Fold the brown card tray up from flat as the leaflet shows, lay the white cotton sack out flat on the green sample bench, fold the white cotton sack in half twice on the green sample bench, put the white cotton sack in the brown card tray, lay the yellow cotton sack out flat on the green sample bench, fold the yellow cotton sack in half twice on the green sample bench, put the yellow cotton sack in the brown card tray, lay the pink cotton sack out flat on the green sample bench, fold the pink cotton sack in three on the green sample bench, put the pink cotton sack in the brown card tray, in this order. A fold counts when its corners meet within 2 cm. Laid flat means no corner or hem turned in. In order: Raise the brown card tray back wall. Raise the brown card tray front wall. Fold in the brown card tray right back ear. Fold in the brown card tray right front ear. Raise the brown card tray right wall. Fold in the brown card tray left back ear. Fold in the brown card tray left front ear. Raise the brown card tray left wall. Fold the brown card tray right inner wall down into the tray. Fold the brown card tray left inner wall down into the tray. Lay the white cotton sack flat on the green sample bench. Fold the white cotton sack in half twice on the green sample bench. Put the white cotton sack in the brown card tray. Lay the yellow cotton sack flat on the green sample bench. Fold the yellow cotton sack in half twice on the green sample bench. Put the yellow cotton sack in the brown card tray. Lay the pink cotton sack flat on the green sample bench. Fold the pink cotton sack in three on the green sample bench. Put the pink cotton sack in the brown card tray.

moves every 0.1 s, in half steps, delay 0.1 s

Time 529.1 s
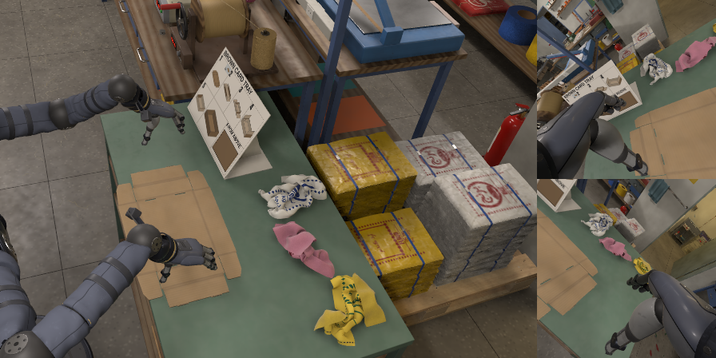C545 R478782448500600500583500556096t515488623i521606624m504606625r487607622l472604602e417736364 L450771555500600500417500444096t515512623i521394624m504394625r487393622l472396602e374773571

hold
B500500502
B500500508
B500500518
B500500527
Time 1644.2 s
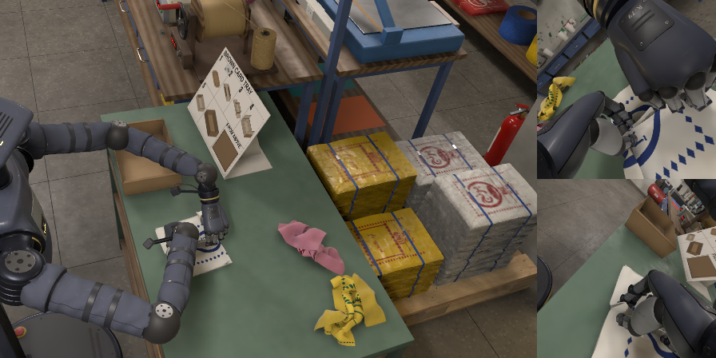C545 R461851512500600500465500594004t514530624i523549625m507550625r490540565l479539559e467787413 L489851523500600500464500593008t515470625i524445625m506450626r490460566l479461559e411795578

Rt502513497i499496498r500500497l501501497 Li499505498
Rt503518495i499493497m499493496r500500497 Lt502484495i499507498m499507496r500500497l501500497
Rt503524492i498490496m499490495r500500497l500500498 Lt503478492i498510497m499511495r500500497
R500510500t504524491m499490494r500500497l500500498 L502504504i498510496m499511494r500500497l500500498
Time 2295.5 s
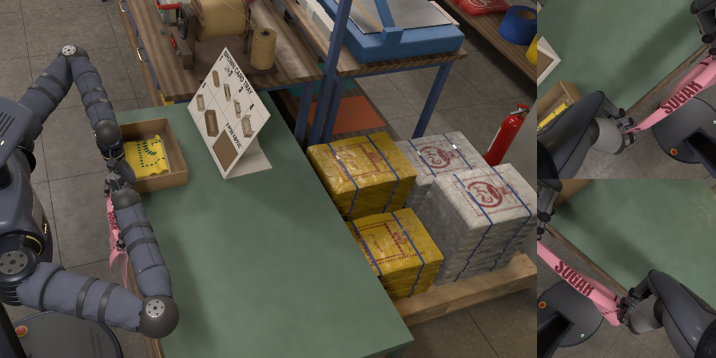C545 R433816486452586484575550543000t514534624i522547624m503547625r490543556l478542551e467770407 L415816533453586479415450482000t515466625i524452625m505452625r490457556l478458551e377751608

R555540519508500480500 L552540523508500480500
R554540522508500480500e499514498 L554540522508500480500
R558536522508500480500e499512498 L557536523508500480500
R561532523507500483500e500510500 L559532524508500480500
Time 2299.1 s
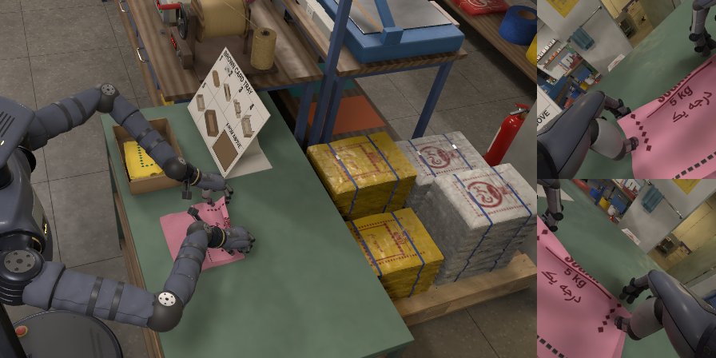C545 R513849516520598510585478548035t515522624i524572626m506573626r490541561l479540556e467789421 L494849564521598506405522478034t515478624i525429626m507427625r490459562l478460556e399775598

Rr500500502 Lt500504500r500500502
Rt500497500r500500502l500500502 Ll501500502
Rt500497500r500500502 Lr500500502
Lt500503500
Rr500499501l501499501 Ll500501501
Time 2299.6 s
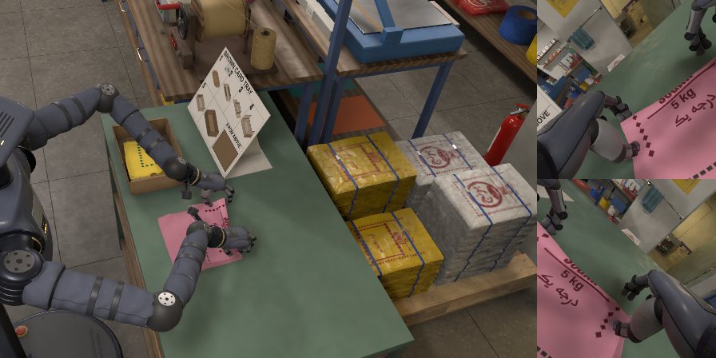C545 R512849516520598510585478548045t515517624i524577625m506576626r490541565l478540559e467789421 L494849563521598505405522478044t515482624i524423625m507424625r490459565l479460559e399775598

Rr500499501
R503500501 L503500501
R505498502502500499500 L507498501
R509496504 L510496502
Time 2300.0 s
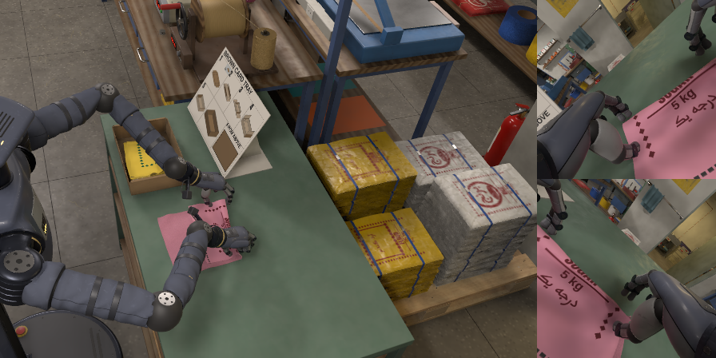C545 R513849516520598510585478548045t515516624i524577625m506576626r490540566l479539560e467789422 L494849563521598505405522478045t515483624i524423625m507424625r490459566l478461559e399775598

R512494505t500500501 L513492503
R513492507499500503500t500502500 L516490505498500501500t501500500
R512486505498500505500 L514486506497500504500t500499500
R509474504497500508500 L509474504497500508500t500498500
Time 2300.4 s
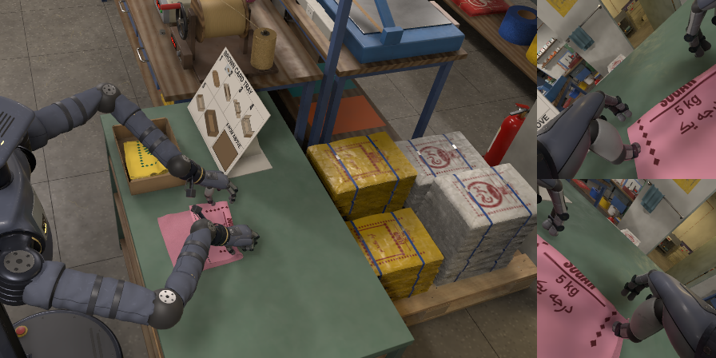C545 R515848517518598510585479548045t515516625i524577625m506576626r490540566l479539560e467788423 L497847564520598505405521478046t515485624i524423625m507424625r490459566l478461559e400774597

R501458497495500512500 L498458501496500513500
R484438486491498518500 L479438497492502520500
R464430469491496522500e506444472 L454432494491504522500
R441442449490494521500 L425442493493506522500
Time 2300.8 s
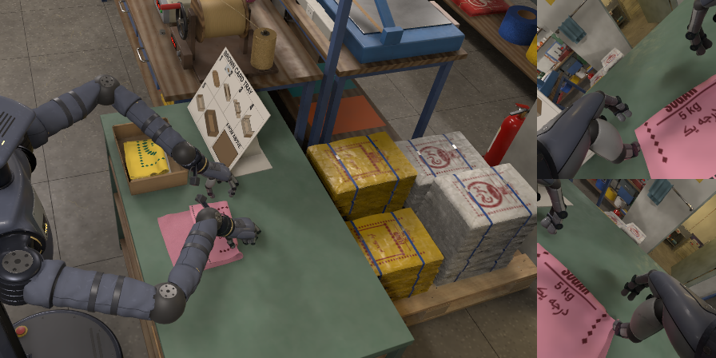C545 R513837515508600506587491549044t515517624i524577625m506576626r490540566l479539560e468782423 L495837564509600500403508478045t515483624i524423625m507423625r490459566l478461559e400767597

R425458437491492518500 L404458493496508518500e443456534
R423468432492492515500 L397464492496508518500
R423468432492492515500 L397466492496508518500
R422468430493490517500e483474432 L399468491496510518500
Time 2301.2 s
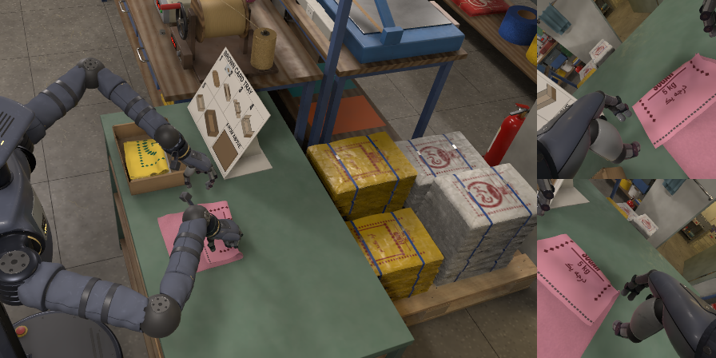C545 R497828502495600500584504554044t515517624i524577625m506576626r490540566l479539560e467774410 L474828562495600496402495483045t515483624i524423625m507423625r490459566l478461559e389757604

R427470436492492515500 L407470494495508516500
R442478449493494513500 L425476493496506513500
R460486466496496509500 L449486497497504511500
R483494484496498506500 L477496498e485494505
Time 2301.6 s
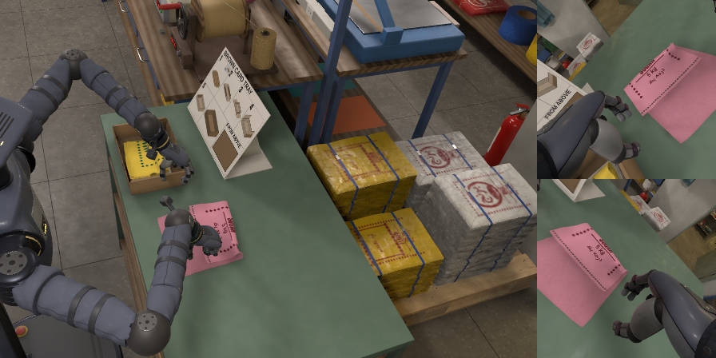C545 R482822489486599495580514558044t515517624i524577625m506576626r490540566l479539560e464769397 L455822561485599494402485489045t515483624i524423625m507423625r490459566l478461559e376755609

Le499490498
hold
hold
R508512516502504495500t500493500i500507500m500507500
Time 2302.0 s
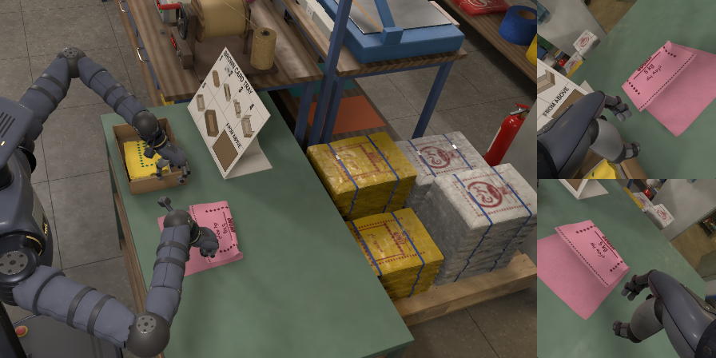C545 R481822488484599494580517558044t515517624i524577625m506576626r490540566l479539560e463769396 L454822561483598494402483490045t515483624i524423625m507423625r490459566l478461559e374753610

R517530534503510492500t500488500i500512500m500512500
R529550553503516487500
R536562567505520484500
R539566572506520481500
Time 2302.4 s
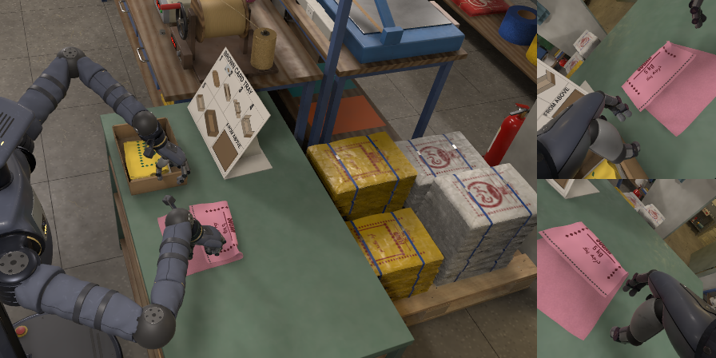C545 R486830497491600497585510551066t515507624i524588625m506588626r490540566l479539560e466772403 L454821561483598494402483490045t515483624i524423625m507423625r490459566l478461559e374753610

R537562569506520481500e511538575
R525556548504514487500e506530560
R515546529503508492500
R505540511
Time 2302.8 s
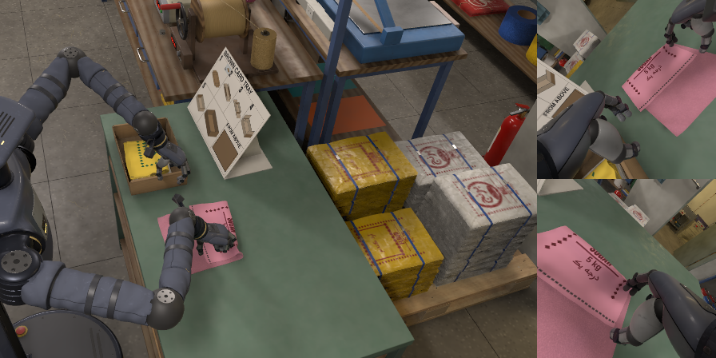C545 R494843509501600500591499541068t515505624i524589625m506588626r490540566l479539560e468780418 L454822561483598494402483490045t515483624i524423625m507423625r490459566l478461559e374753610

R501536502501502497500
R500530500
R500520500
R500510500
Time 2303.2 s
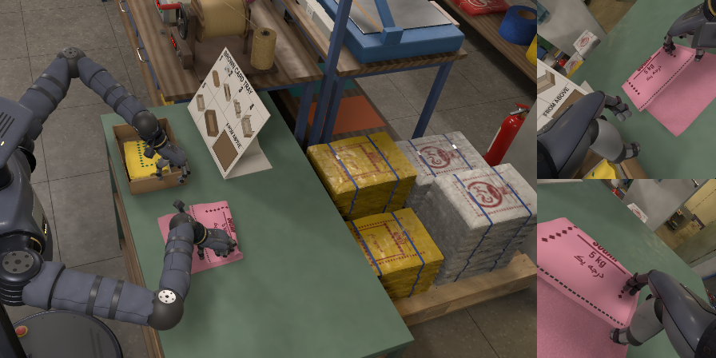C545 R494849510502600501592498539068t515505624i524589625m506588626r490540566l479539560e468785420 L454822561483598494402483490045t515483624i524423625m507423625r490459566l478461559e374753610

hold
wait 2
R500502500
R500504500
R500506500
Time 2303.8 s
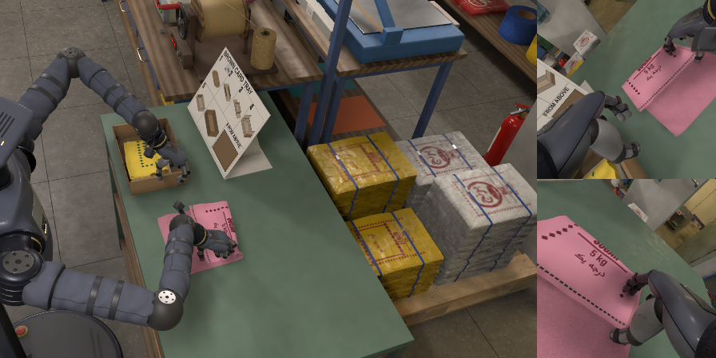C545 R494851510502600501592497539068t515505624i524589625m506588626r490540566l479539560e468786421 L454822561483598494402483490045t515483624i524423625m507423625r490459566l478461559e374753610

R499508498
L500500500
hold
R500508500
hold
Rt500497500i500503500m501504500
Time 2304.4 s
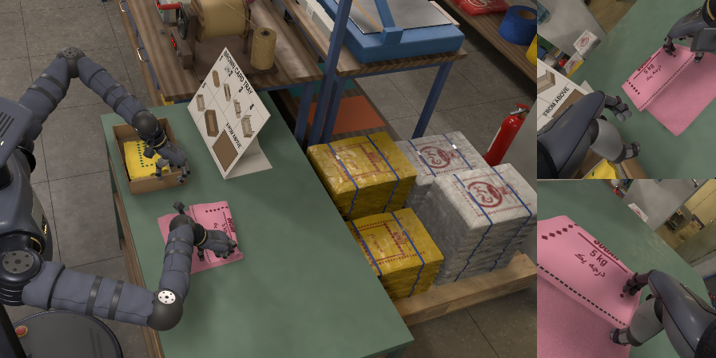C545 R494851511503600501592497539068t515505624i524589625m506588625r490540566l479539560e468786421 L454821561483598494402483490045t515483624i524423625m507423625r490459566l478461559e374753610

R503508501t500492500i500506500m501508500
R507508501t501491500m501509500
R507508501t501492500m500508500
R504508500t501494500m500506500
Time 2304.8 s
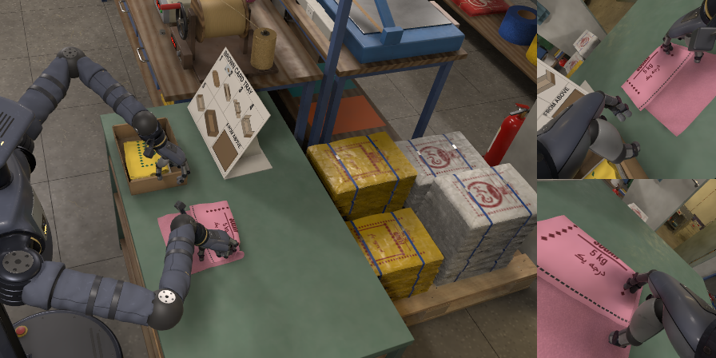C545 R495851511502600501592497539080t515500624i524594625m507595625r490540566l479539560e468786421 L454822561483598494402483490045t515483624i524423625m507423625r490459566l478461559e374753610

hold
R500508500m500502500
Rt500505501i499496501m499497500
Rt501517501i499491501m499491500r500500498l500500498
Rt501529500i499486501m499485500r500500497
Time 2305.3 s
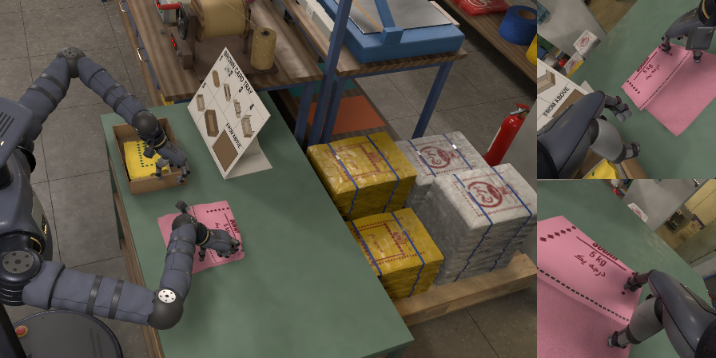C545 R496851511502600501592498539084t515497625i524594625m507598625r490540566l479539560e468786421 L454821561483598494402483490045t515483624i524423625m507423625r490459566l478461559e374753610

R502508499t501524500i500491500m500489500r500500498
R507510501t501504501i500504500m500501500r500500501
R510510502t500480500i501516500m500513500r500500502l500500501
R507510501t500475499i500518499m500516500r500500502l500500502
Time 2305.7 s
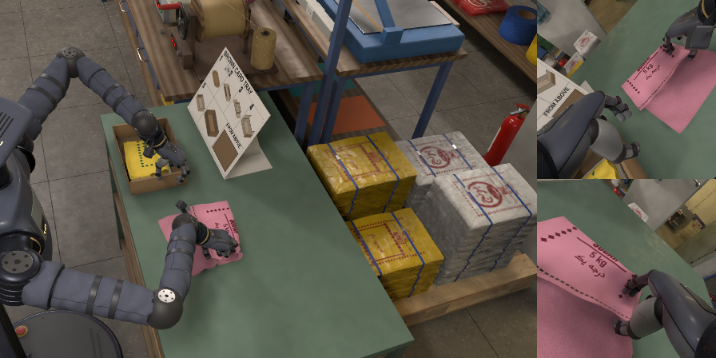C545 R496850511502600501592498539052t515518626i523583626m506586625r490540564l479539558e468786422 L453821561484598494402483490045t515483624i524423625m507423625r490459566l478461559e374753610

R503512501t500476497
Rt501483496i500505499r500500501
Rt501489497
Rt501492498
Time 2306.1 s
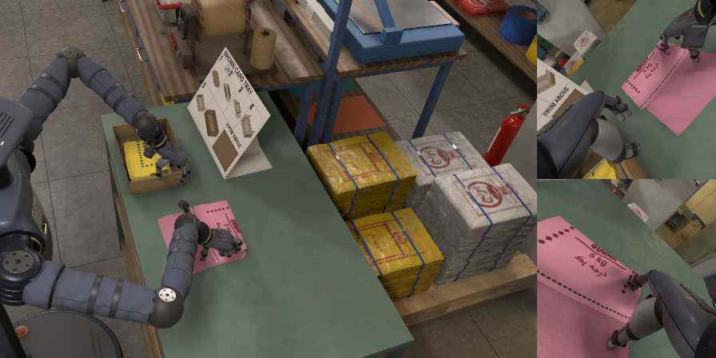C545 R497851512502600501592498539094t514492624i523601625m506601625r490540566l478539560e468786422 L454822561483598494402483490045t515483624i524423625m507423625r490459566l478461559e374753610

Rt501499500i500498501m500498501
Rt500518505i500491502m500490501r500500498l501500498
R499498498t500534505i499484502m500484500r500500497
R499490498t501538504i499483501m500481499l501500497
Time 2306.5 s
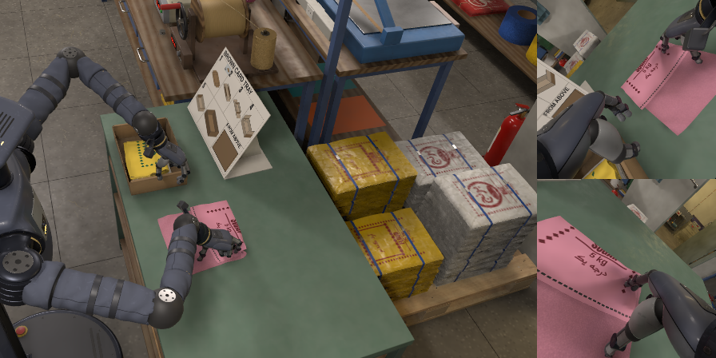C545 R497851512503600501592497539096t515488623i524599626m506600625r490540566l479539559e468786422 L454821561483598494402483490045t515483624i524423625m507423625r490459566l478461559e374753610

R501478497t501526502m500489499r500500497l501500497
R500464496501498502500t500504499i500497499m500497500r500500497
R490452480498494505500t499471497i501518498m500519501r500500502l500500503
R481448463496490509500i501519498r500501504
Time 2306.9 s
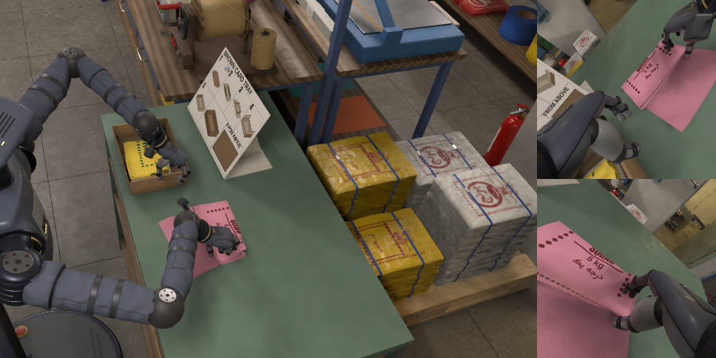C545 R497846511502600501592498540045t516522627i523582627m506582625r490540562l479539556e468784421 L454822561483598494402483490045t515483624i524423625m507423625r490459566l478461559e374753610

R505518511501502497500t500478497
R515542530504508494500r500500502
hold
hold
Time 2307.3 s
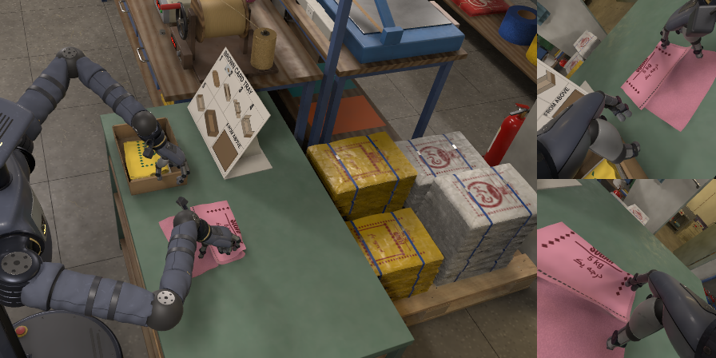C545 R497846511501600501592499540093t515493624i524601625m506601626r490541566l479539559e468784421 L454821561483598494402483489045t515483624i524423625m507423625r490459566l478461559e374753610

hold
R485474474497494504500
R475448455496488509500e500462451
R471436447495486512500e497454441
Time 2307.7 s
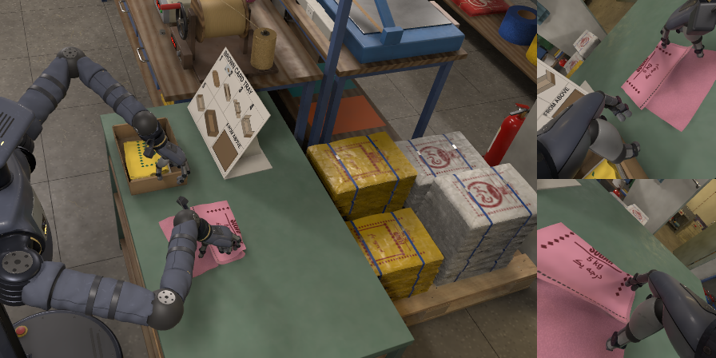C545 R496844509501600500591500541094t515492624i524601625m506601626r490540566l479539560e468783419 L454821561483598494402483490045t515483624i524423625m507423625r490459566l478461559e374753610

R472438449495486512500e494458449
R476452456496488509500
R484468468496492509500
R492482484
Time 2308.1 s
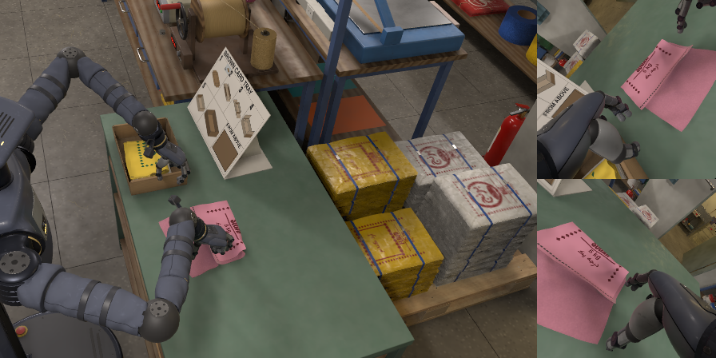C545 R490831498494600496586507550094t515492624i524601625m506601626r490540566l479539560e467775407 L454822561483598494402483490045t515483624i524423625m507423625r490459566l478461559e374753610

hold
hold
hold
R493510499498496501500t500509500i500491500m500492500
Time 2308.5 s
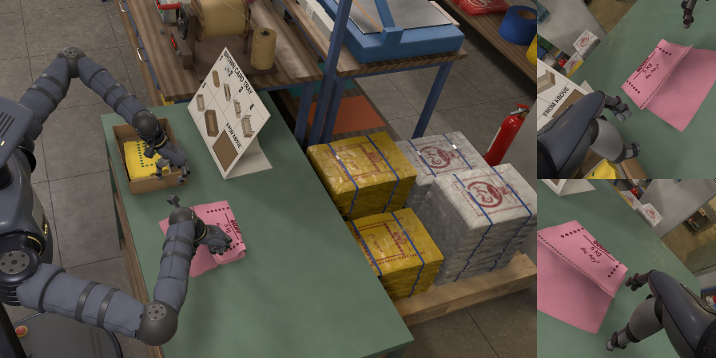C545 R489829496491599495585510551094t515492624i524601625m506601626r490540566l479539560e466773405 L454822561483598494402483490045t515483624i524423625m507423625r490459566l478461559e374753610

R484520499497494504500t500512500i500488500m500489500
R476534501495492507500t500511500i500489500m500489500
R471540501494490510500t500511500i500489500m500489500
R474536502495490507500t500512500i500488500m500488500
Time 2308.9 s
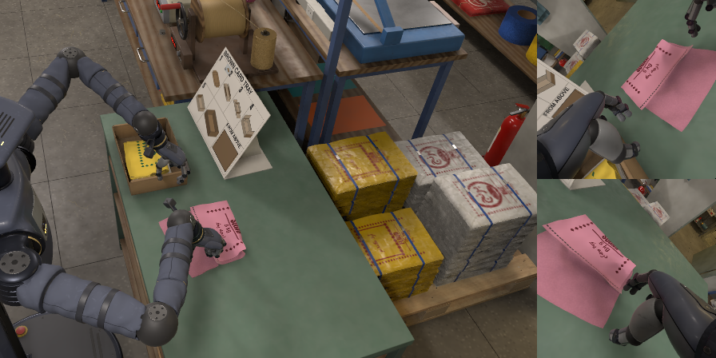C545 R485834496488599492582515555070t515504625i524589625m506590626r490540566l479539560e466775406 L454821561483598494402483490045t515483624i524423625m507423625r490459566l478461559e374753610

R480524501496492505500t500512500i500489500m500488500
R488514499t500509500i500495500m500495500
Rt500502500i500496500m500494500
Rt500502500
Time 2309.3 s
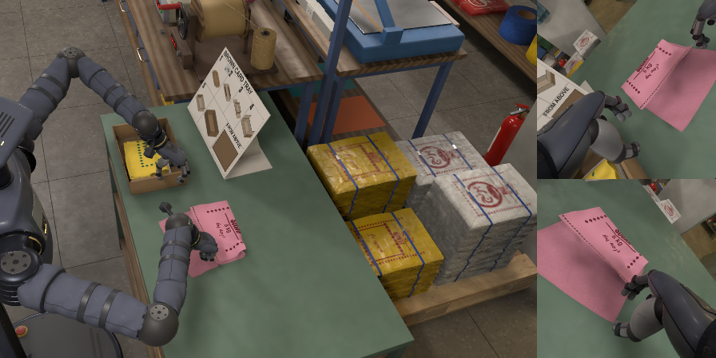C545 R481839496485598488579519558045t515517625i524577626m506578626r490540566l479539560e466777407 L454822561483598494402483490045t515483624i524423625m507423625r490459566l478461559e374753610

Rt500504499i500496499m500496499
Rt501517496i499491498m500492497r500500497l500500498
Rt500501500i501500500m501500500r499500500l500500501
R499502498i500503501r500500501l500500501
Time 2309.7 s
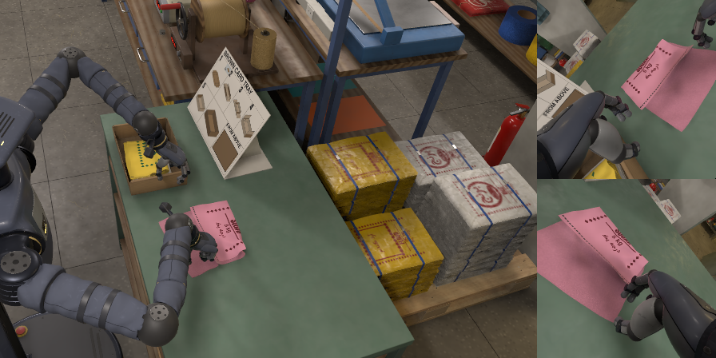C545 R481839496485598488579519558028t516527623i523570624m506570624r490540565l479539559e466777407 L454822561483598494402483490045t515483624i524423625m507423625r490459566l478461559e374753610

R488512490l500500501
R476526483
R473534482e495508487
R479536486e495514491
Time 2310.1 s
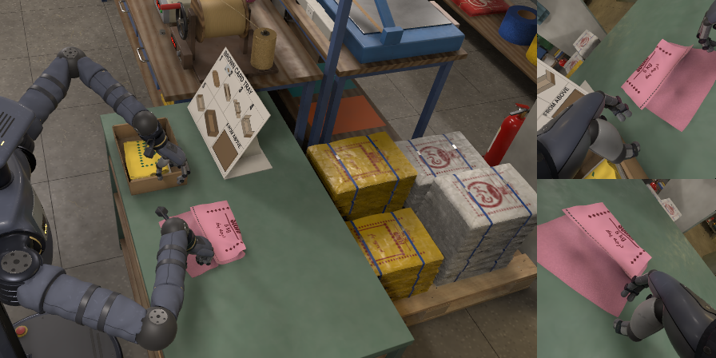C545 R478843494485598488579519558039t515520624i523574625m507574625r490540566l479539560e466779405 L454822561483598494402483490045t515483624i524423625m507423625r490459566l478461559e374753610

R489532492e496516493
R495526498e498512496
R500518500
R498510501
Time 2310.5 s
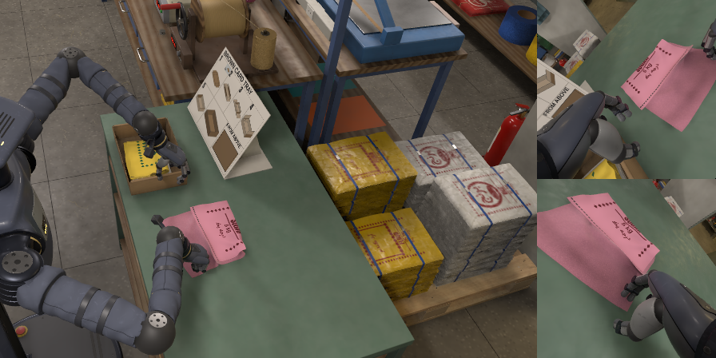C545 R475849493485598489579519558040t515520624i523574625m507574625r490540566l479539560e465782404 L454822561483598494402483490045t515483624i524423625m507423625r490459566l478461559e374753610

R493504499
R487504497i501501500
R483504497m499501500
R479504497
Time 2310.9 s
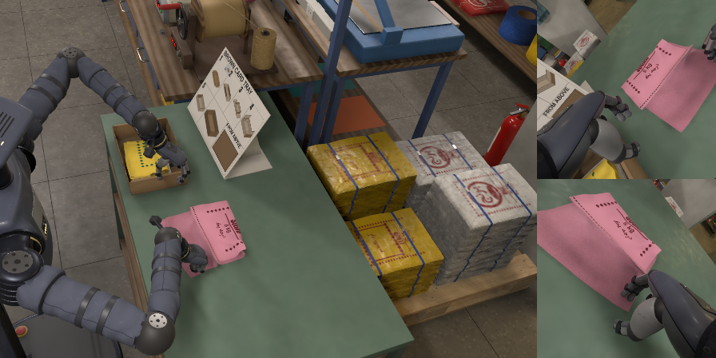C545 R474850493486598489579518558039t515520624i524574625m507574625r490540566l479539560e465782404 L454822561483598494402483490045t515483624i524423625m507423625r490459566l478461559e374753610

R476504497
R478504496
R478504496
R478504496
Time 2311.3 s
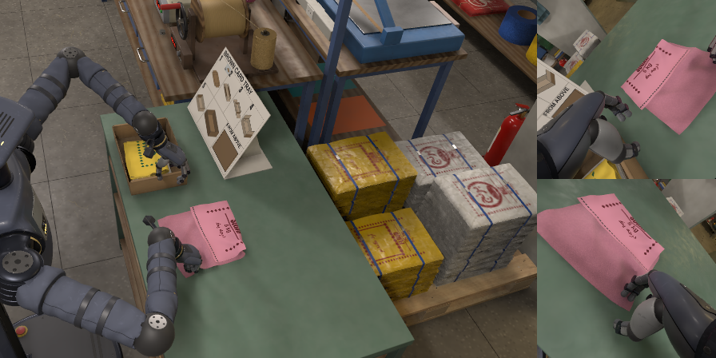C545 R470850492486598489579518558040t515520624i524574625m506574625r490540566l479539560e465783403 L454822561483598494402483490045t515483624i524423625m507423625r490459566l478461559e374753610

R478502496
R480498497
R486486498m501500500
R495472498
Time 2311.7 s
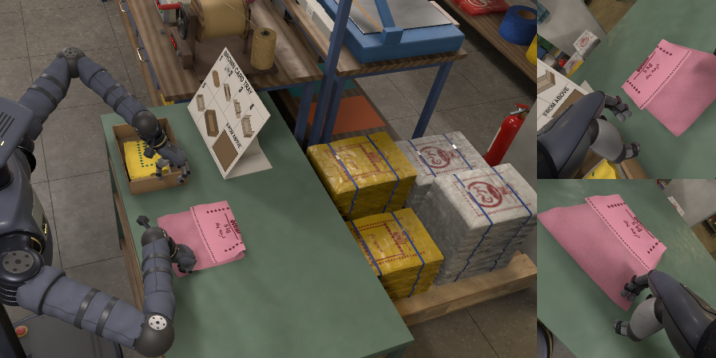C545 R465849492485598489579519558040t515520624i524575625m506575625r490540566l479539560e465784403 L454822561483598494402483490045t515483624i524423625m507423625r490459566l478461559e374753610

R512458496
R526446494500502500500e501466488
R545430491e500452482
R555424490502502499500
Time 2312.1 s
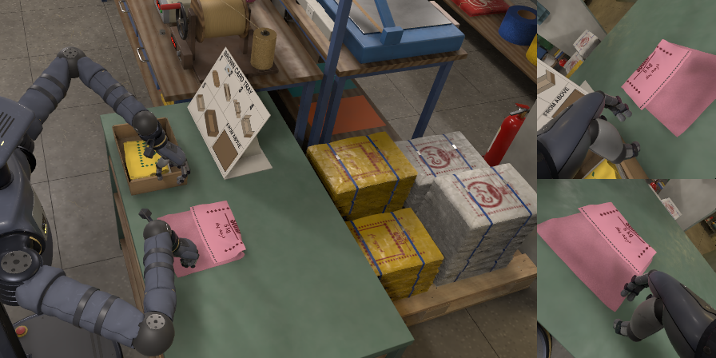C545 R469839491485598489580518557040t515520624i524575625m507574625r490540566l479539560e465779402 L454821561483598494402483490045t515483624i524423625m507423625r490459566l478461559e374753610

R551436490
R534454492
R518476495
R506492499
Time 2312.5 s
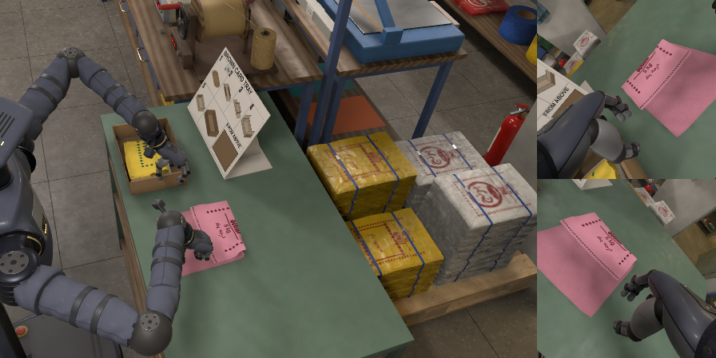C545 R478827489486598490580518557040t515520624i524575625m507574625r490540566l479539560e464772398 L454822561483598494402483490045t515483624i524423625m507423625r490459566l478461559e374753610

hold
hold
R510516515499498498500 L505518488500502500500
R522532534500496500500 L512538476503506501500
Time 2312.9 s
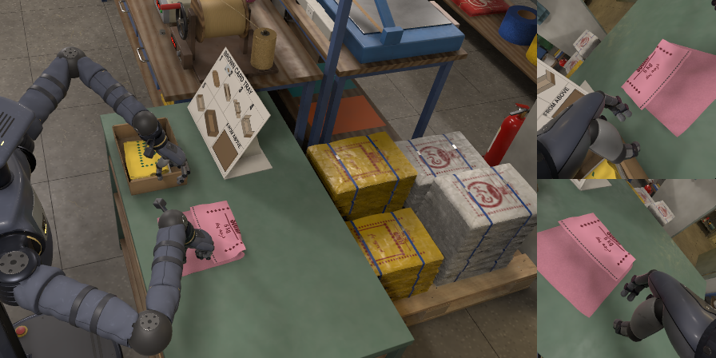C545 R479827489486598490580517557040t515520624i524575625m507574625r490540566l479539560e464771398 L454822561484598494402483490045t515483624i524423625m507423625r490459566l478461559e374753610

R534550553500492500500 L522562464504508500500
R543560563502490499500 L529578456504510500500
R543562563502490499500 L528580454504510500500e568526470
R536558553502492499500 L522570460504508500500
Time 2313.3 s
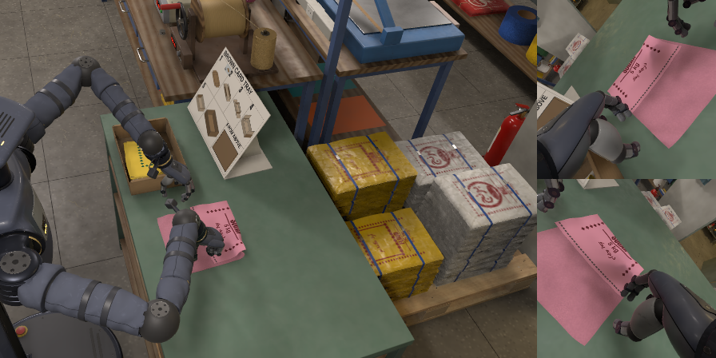C545 R487838501486598489576518562040t515520624i524575625m507574625r490540566l479539560e467776408 L459836552482598498402482496045t515483624i524423625m507423625r490459566l478461559e385758606

R521546532e504520538 L512552476
R506536512501498497500e501512520 L503540492
R502526504 L499528498
R500522500 L500522500
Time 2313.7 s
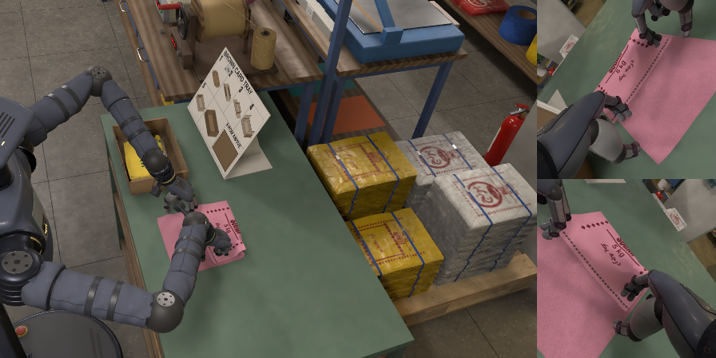C545 R491847507487599488575517564040t515520624i524575625m507574625r490540566l479539560e468781417 L461847548482598500402482498045t515483624i524423625m507423625r490459566l478461559e393763602

R500514500 L500514500
R500506500 L500506500
R501502497m499500500 L500502500
R504502494i499500500
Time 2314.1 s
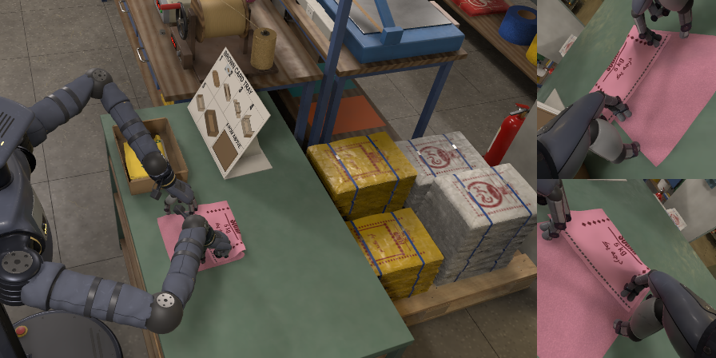C545 R491849507488599489575516565040t515520624i524574625m507574625r490540566l479539560e468783417 L461849548483599500402483498044t515483624i524424625m507424625r490459566l478461559e394765602

R505502493
R507502492 Lm499500500
R509502491
R507502492m500501500
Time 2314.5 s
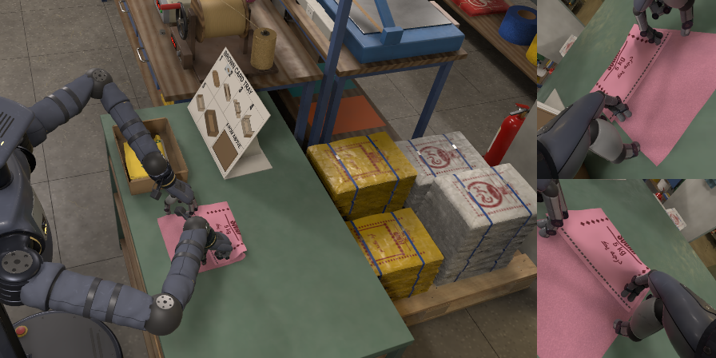C545 R492849505488599489575516565039t515520624i523574625m506574625r490540566l479539560e468783416 L461849548483599500401483498044t515483624i524424625m506424625r490459566l478461559e394765602

R504500494
R503496496i500501501
R502484499m501501501
R500472500m501500500 L500500500
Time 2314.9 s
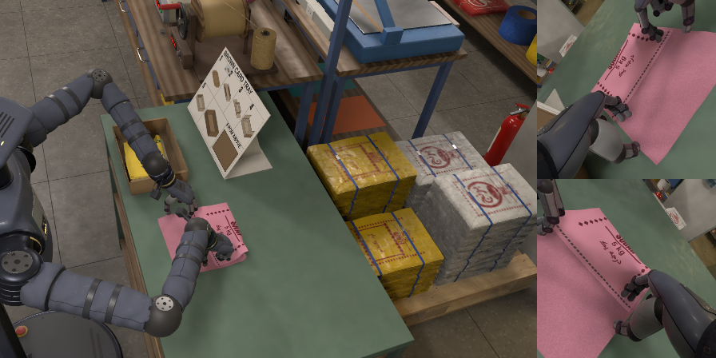C545 R493849504488599489575517564040t515520624i523574625m506575625r490540566l479539560e468783415 L461850548483599500401483498044t515483624i524424625m506424625r490459566l478461559e394765602

R496468497 L498490501m501500500
R494466492m500499500 L498480501
R486464482500502500500i500499499 L496466505
R475460472503504501500 L489454510497496499500
